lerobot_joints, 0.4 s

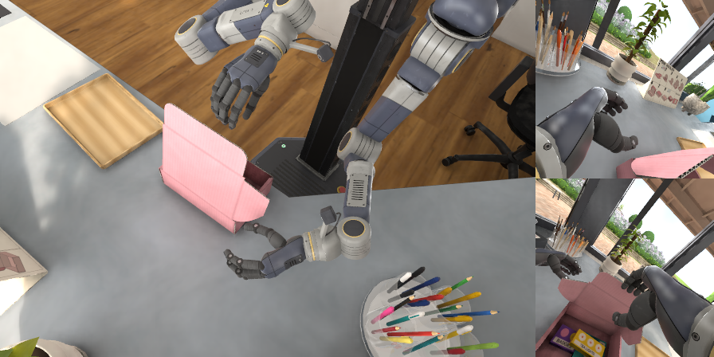R joints 12 63 -63 121 8 -106 58, 474 -9 1046, 44 5 -90, 89 11 44, 48, tips 15 15 124, 21 78 125, 4 78 125, -13 79 121, -27 81 109. L joints -4 28 29 75 55 -70 6, 620 141 893, 17 -92 -34, -98 -18 1, 57, tips 15 -11 124, 21 -82 125, 4 -83 126, -12 -82 121, -28 -84 109. Torso joints 531. Base. Camera 808 282 1554, -45 -26 -86, -65 75 11
{"right_j1.pos": 12.4, "right_j2.pos": 62.5, "right_j3.pos": -63.2, "right_j4.pos": 121.0, "right_j5.pos": 8.4, "right_j6.pos": -105.8, "right_j7.pos": 57.7, "right_grip.pos": 50, "right_thumb_x.pos": 14.5, "right_thumb_y.pos": 14.9, "right_thumb_z.pos": 124.4, "right_index_x.pos": 21.0, "right_index_y.pos": 78.3, "right_index_z.pos": 125.2, "right_middle_x.pos": 3.9, "right_middle_y.pos": 78.4, "right_middle_z.pos": 125.2, "right_ring_x.pos": -12.8, "right_ring_y.pos": 78.7, "right_ring_z.pos": 121.4, "right_little_x.pos": -27.3, "right_little_y.pos": 81.0, "right_little_z.pos": 108.9, "left_j1.pos": -4.1, "left_j2.pos": 28.5, "left_j3.pos": 29.0, "left_j4.pos": 75.3, "left_j5.pos": 54.9, "left_j6.pos": -69.8, "left_j7.pos": 5.7, "left_grip.pos": 59, "left_thumb_x.pos": 14.5, "left_thumb_y.pos": -10.8, "left_thumb_z.pos": 124.4, "left_index_x.pos": 21.1, "left_index_y.pos": -82.3, "left_index_z.pos": 125.3, "left_middle_x.pos": 3.9, "left_middle_y.pos": -82.8, "left_middle_z.pos": 125.7, "left_ring_x.pos": -12.4, "left_ring_y.pos": -82.3, "left_ring_z.pos": 121.1, "left_little_x.pos": -27.9, "left_little_y.pos": -84.4, "left_little_z.pos": 109.4, "t1.pos": 530.6, "forward.pos": 0.0, "left.pos": 0.0, "turn_left.pos": 0.0}

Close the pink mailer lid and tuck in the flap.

{"right_j1.pos": 14.8, "right_j2.pos": 62.8, "right_j3.pos": -65.7, "right_j4.pos": 114.8, "right_j5.pos": 2.3, "right_j6.pos": -94.1, "right_j7.pos": 57.7, "right_grip.pos": 51, "right_thumb_x.pos": 14.6, "right_thumb_y.pos": 14.5, "right_thumb_z.pos": 124.4, "right_index_x.pos": 21.0, "right_index_y.pos": 78.1, "right_index_z.pos": 125.2, "right_middle_x.pos": 3.9, "right_middle_y.pos": 78.4, "right_middle_z.pos": 125.3, "right_ring_x.pos": -12.7, "right_ring_y.pos": 78.0, "right_ring_z.pos": 121.3, "right_little_x.pos": -27.3, "right_little_y.pos": 81.0, "right_little_z.pos": 108.9, "left_j1.pos": -4.1, "left_j2.pos": 28.4, "left_j3.pos": 29.0, "left_j4.pos": 75.2, "left_j5.pos": 55.0, "left_j6.pos": -69.8, "left_j7.pos": 5.5, "left_grip.pos": 59, "left_thumb_x.pos": 14.4, "left_thumb_y.pos": -11.1, "left_thumb_z.pos": 124.4, "left_index_x.pos": 21.1, "left_index_y.pos": -82.4, "left_index_z.pos": 125.3, "left_middle_x.pos": 3.8, "left_middle_y.pos": -82.6, "left_middle_z.pos": 125.7, "left_ring_x.pos": -12.4, "left_ring_y.pos": -82.5, "left_ring_z.pos": 121.2, "left_little_x.pos": -27.9, "left_little_y.pos": -84.2, "left_little_z.pos": 109.4, "t1.pos": 531.3, "forward.pos": -0.1, "left.pos": 0.1, "turn_left.pos": 0.0}
